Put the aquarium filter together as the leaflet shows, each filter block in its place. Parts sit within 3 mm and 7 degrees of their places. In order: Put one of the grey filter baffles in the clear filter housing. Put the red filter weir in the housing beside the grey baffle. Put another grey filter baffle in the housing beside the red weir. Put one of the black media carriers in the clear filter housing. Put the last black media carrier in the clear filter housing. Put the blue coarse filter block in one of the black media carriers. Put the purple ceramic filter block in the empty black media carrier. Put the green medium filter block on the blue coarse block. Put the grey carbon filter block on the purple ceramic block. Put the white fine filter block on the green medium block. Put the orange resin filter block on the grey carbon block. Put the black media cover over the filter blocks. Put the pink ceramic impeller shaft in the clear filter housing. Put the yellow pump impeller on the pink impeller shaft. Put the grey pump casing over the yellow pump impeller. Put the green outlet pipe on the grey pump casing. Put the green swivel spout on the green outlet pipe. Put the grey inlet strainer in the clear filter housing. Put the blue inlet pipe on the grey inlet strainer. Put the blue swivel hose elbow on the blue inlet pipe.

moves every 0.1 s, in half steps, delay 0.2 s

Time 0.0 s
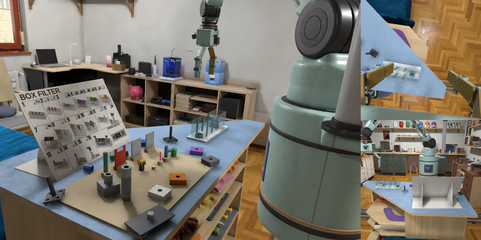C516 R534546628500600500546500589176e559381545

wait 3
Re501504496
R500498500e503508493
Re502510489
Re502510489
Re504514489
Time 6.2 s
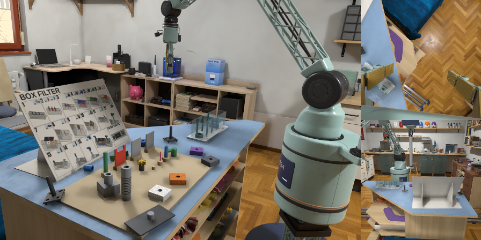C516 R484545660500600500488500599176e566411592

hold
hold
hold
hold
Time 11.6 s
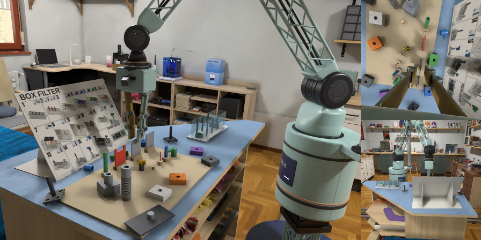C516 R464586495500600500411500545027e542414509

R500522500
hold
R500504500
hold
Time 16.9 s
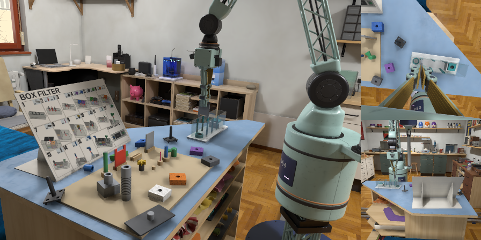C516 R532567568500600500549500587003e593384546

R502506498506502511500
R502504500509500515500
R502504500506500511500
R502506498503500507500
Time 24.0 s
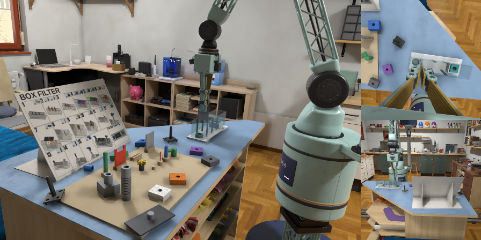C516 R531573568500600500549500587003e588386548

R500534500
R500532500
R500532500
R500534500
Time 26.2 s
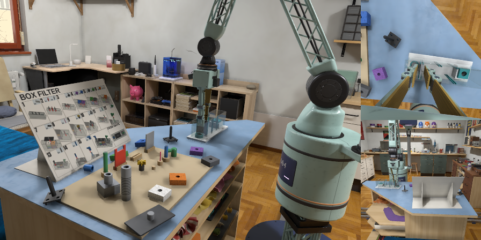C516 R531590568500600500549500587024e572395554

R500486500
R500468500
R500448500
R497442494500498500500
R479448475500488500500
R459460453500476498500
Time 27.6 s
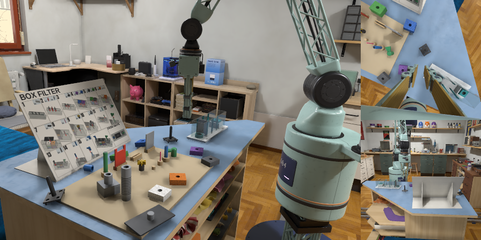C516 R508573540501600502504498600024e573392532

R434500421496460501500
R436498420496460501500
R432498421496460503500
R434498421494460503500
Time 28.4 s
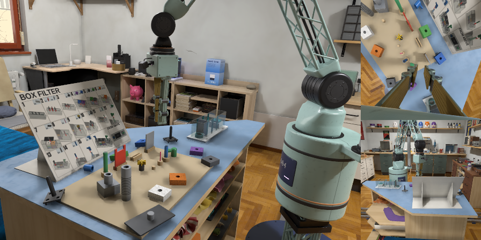C516 R481572508501600501449499586024e559401515

R432500417496460503500
R429500416496460503500
R434502419496462503500
R440508428498466502500
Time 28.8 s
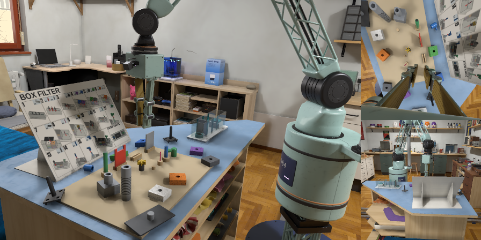C516 R468571491501600501427500568024e551407507

R450514440496474503500
R461518454496480503500
R474520472496486503500
R489518486498492502500
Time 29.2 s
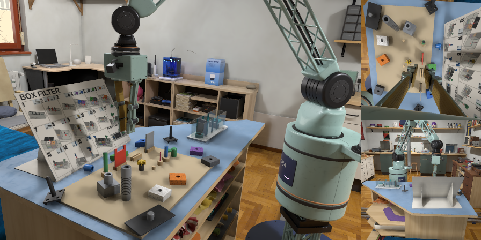C516 R455573476501600501413501549024e543414499

R495512497498496502500
hold
R500500500498500502500
hold
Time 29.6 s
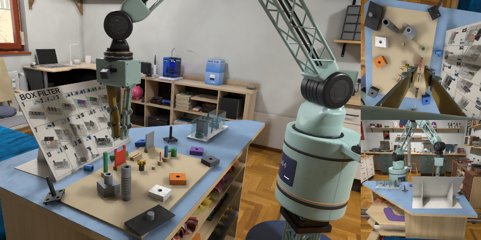C516 R454576474501600501411501545024e541416498

hold
hold
R498514500
R496530501
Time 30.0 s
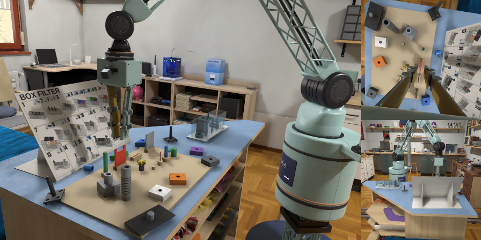C516 R454576474500600500411500546024e542416498

R496542501
R500542500
R500538498
R500536498
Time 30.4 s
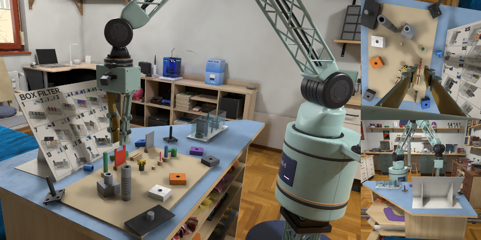C516 R453584474500600500411500546024e538419498

R500536500
R500534500
R500528500
R500520500
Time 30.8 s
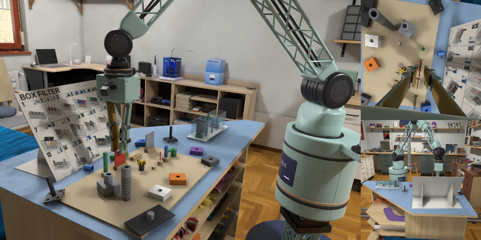C516 R453591474500600500411500546024e535423497

hold
hold
hold
hold
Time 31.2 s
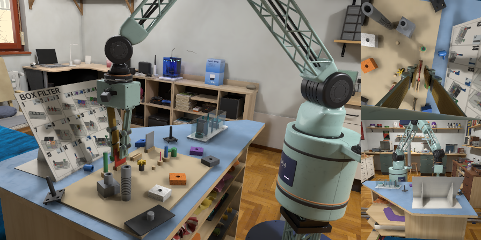C516 R453593474500600500411500546024e533424496

R500502500
hold
hold
hold
R500500500500500500476
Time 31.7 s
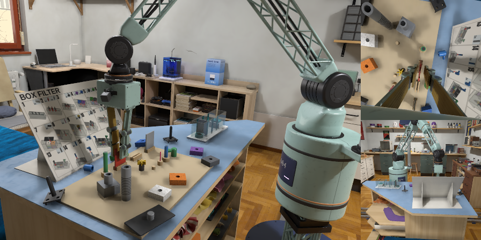C516 R453593474500600500411500546024e533424496

hold
hold
hold
hold
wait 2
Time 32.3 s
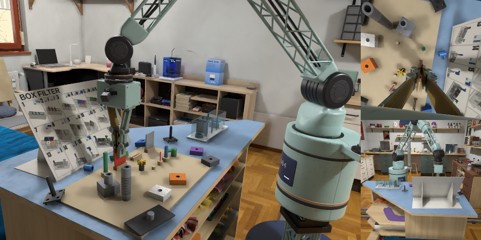C516 R453593474500600500411500546003e533424496

hold
R498484500
R500470502
R503456506500504502500
R511452514500508500500
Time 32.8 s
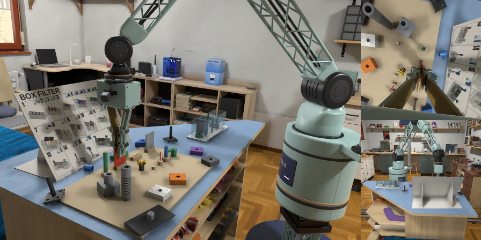C516 R453591474500600500411500546003e535423497

R530456539500518498500
R551462564500526498500
R566472583500532498500
R572476590500536498500
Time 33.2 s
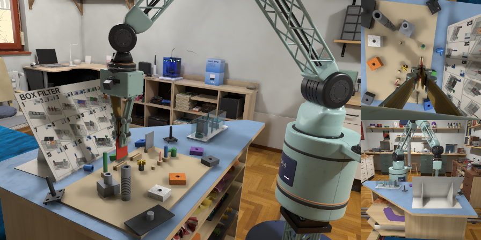C516 R459582482499600500417499556003e542415502

R574482592502538498500
R574484592503538495500
R574486592503540495500
R572486590503540495500
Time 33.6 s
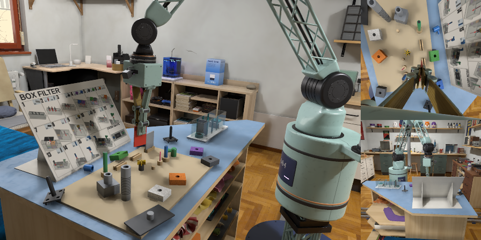C516 R472578498498600498432500573003e553404513

R574484590503540495500
R572486590503540495500
R572486590503540495500
R572486590503540495500
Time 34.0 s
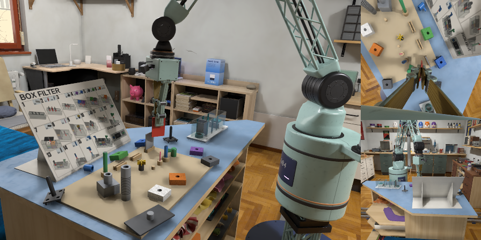C516 R487575517498600499456500590003e563397523

R571484588504540497500
R570486591504540497500
R572486590503540495500
R572486590503540495500
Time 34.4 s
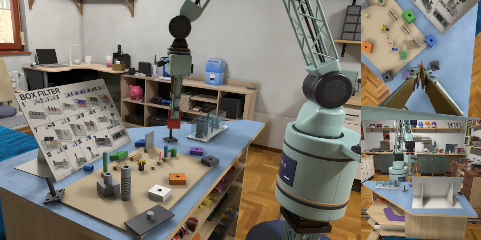C516 R504571537498600499487501599003e574391533

R574484592503540495500
R574484592504540497500
R572486592503540495500
R572488590505538495500
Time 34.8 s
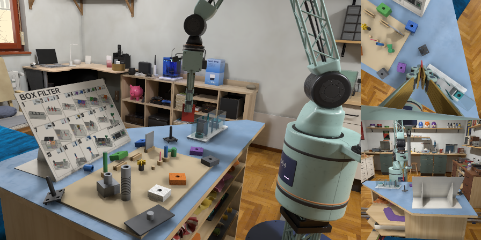C516 R518568556498600498515502599003e586387542

R567492587505534495500
R564496580505530495500
R551502566505524495500
R540510550505520495500
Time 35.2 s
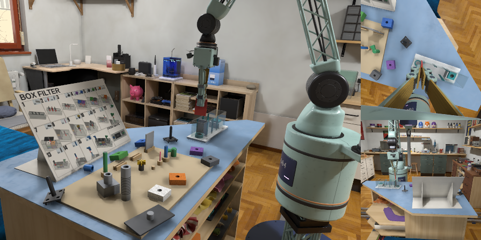C516 R531566571498600498537503593003e595384549

R524516530506514497500
R511516516504508497500
R501510506
hold
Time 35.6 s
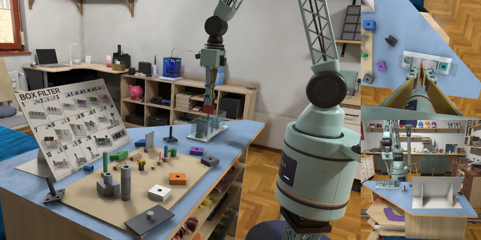C516 R538568580499600499549501587003e596384553

hold
hold
hold
hold
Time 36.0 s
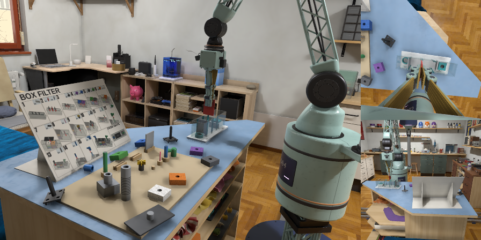C516 R538569581500600500549500587003e595385553

hold
R500502500
R502506502
R502510502
R500512502
R500512500
R500510500
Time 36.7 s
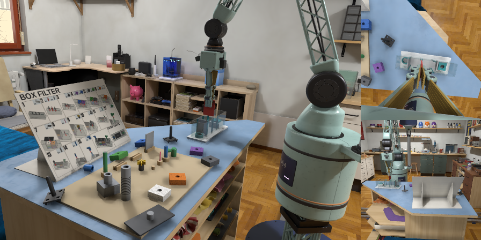C516 R539571581500600500549500587003e593385554

R500510500502500500500
R500510500
R500512500
R500512500
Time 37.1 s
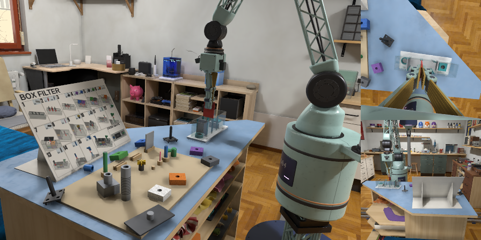C516 R538573581500600500549500587003e591386555

R500510500
hold
hold
hold
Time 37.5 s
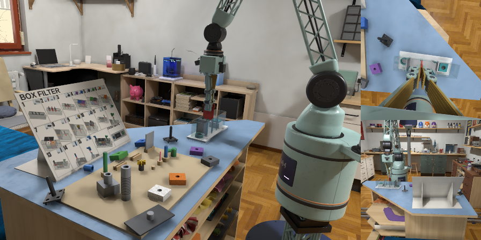C516 R538575581500600501549499587003e589387555

R500512500
R500524500
R500534500
R500532500
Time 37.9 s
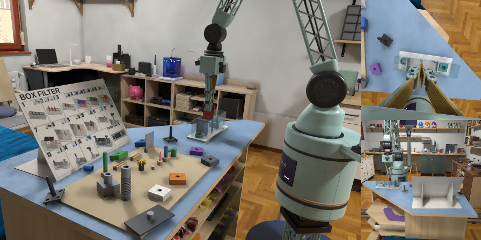C516 R538578581500600501549499587003e587388556

R500534500
R500532500
R500532500
R500532500
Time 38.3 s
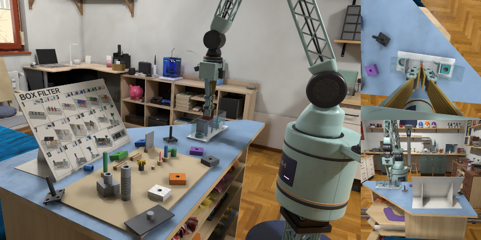C516 R538585581500600501549499587003e581392560

R500530500
R500524500
R500516500500500500500
R500510500
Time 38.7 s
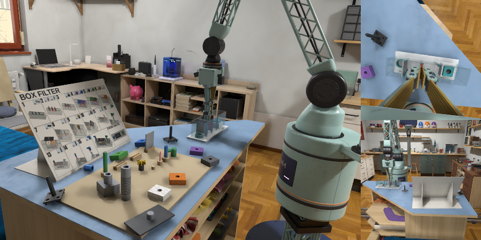C516 R538591581500600501549499587003e575395563

R500506500
hold
hold
R500500500500500500518
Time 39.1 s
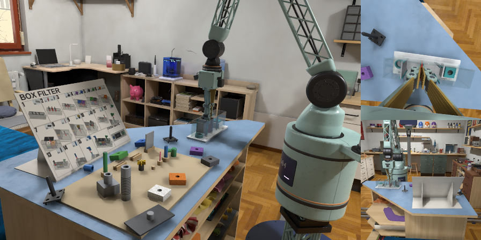C516 R538592581500600501549499587003e573396563

hold
hold
hold
hold
hold
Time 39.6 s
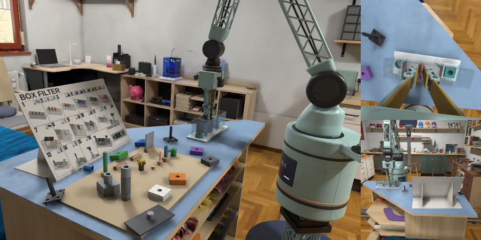C516 R538592581500600501549499587024e573396563

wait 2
R500486500
R500468500
R500448500
R498438498500498500500
R487442486500490500500
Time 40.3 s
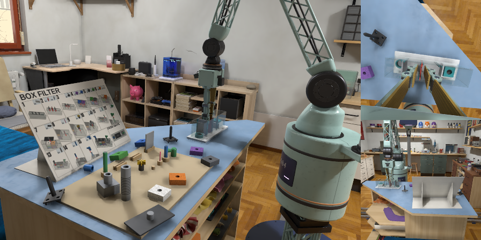C516 R538586581500600501549499587024e579392560

R474452472500478500500
R455470457500468498500
R447480445498462498500
R442490440498462498500
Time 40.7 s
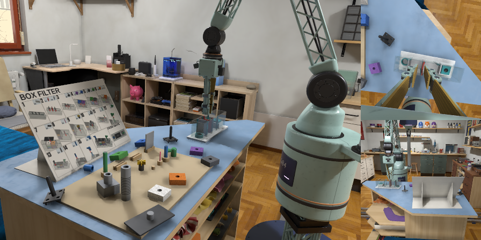C516 R535577577500600501540499592024e586388553

R442492440498460500500
R442496442496460501500
R445496443496460503500
R447498443496460503500
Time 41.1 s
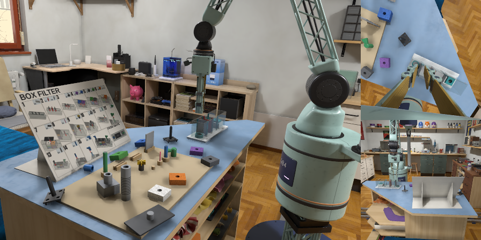C516 R523574566501600502513498599024e581389546

R447498443496460503500
R445498445496460501500
R447498445496460501500
R447498445496460503500
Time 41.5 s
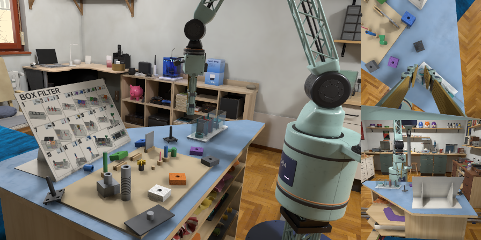C516 R512573554501600502485498599024e576391540

R447498445496460503500
R447496445496462503500
R445498443496462501500
R447498445498460500500
